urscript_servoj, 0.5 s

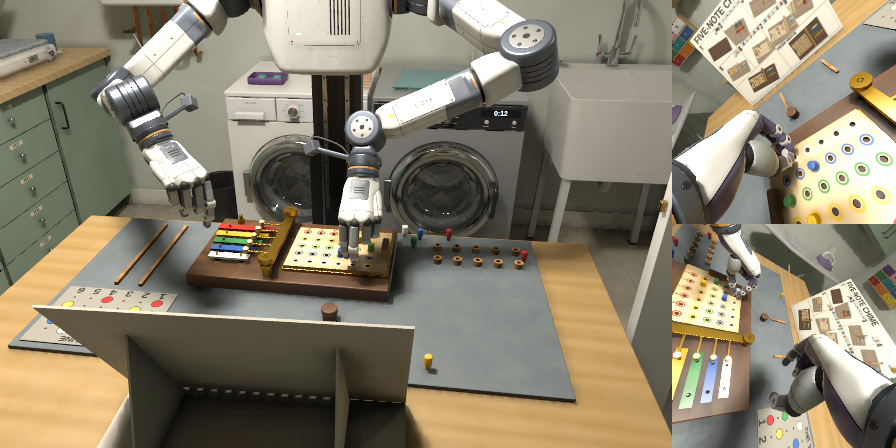R joints 39 41 -38 97 70 -70 -24, 559 -181 1022, 0 1 -100, 54 84 0, 30, tips 15 16 124, 15 77 125, 6 44 74, -10 40 66, -22 39 59. L joints 74 34 -111 109 26 -67 97, 509 94 933, 0 0 -100, -100 3 0, 3, tips 15 -38 125, 24 -54 125, 6 -58 125, -10 -43 56, -22 -41 51. Torso joints 844. Base. Camera 1418 181 1490, -87 -11 -48, -12 99 -2
servoj([0.6732, 0.7175, -0.6605, 1.6978, 1.2138, -1.2275, -0.4212]) # right
rq_move(176) # right
set_thumb([0.015, 0.016, 0.124]) # right
set_index([0.015, 0.077, 0.125]) # right
set_middle([0.006, 0.044, 0.074]) # right
set_ring([-0.010, 0.040, 0.066]) # right
set_little([-0.022, 0.039, 0.059]) # right
servoj([1.2980, 0.5935, -1.9394, 1.9098, 0.4502, -1.1650, 1.7007]) # left
rq_move(247) # left
set_thumb([0.015, -0.038, 0.125]) # left
set_index([0.024, -0.054, 0.125]) # left
set_middle([0.006, -0.058, 0.125]) # left
set_ring([-0.010, -0.043, 0.056]) # left
set_little([-0.022, -0.041, 0.051]) # left
set_torso([0.844])
set_base([0.000, 0.000, 0.0000])

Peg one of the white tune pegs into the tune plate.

rq_move(177) # right
set_thumb([0.016, 0.016, 0.124]) # right
set_index([0.015, 0.078, 0.125]) # right
set_middle([0.006, 0.043, 0.073]) # right
set_little([-0.021, 0.039, 0.059]) # right
servoj([1.2758, 0.5694, -1.9599, 1.9352, 0.3478, -1.2557, 1.7431]) # left
rq_move(255) # left
set_thumb([0.014, -0.048, 0.122]) # left
set_index([0.023, -0.051, 0.123]) # left
set_middle([0.006, -0.051, 0.122]) # left
set_ring([-0.011, -0.043, 0.056]) # left
set_little([-0.021, -0.041, 0.051]) # left
set_base([0.000, 0.000, -0.0005])
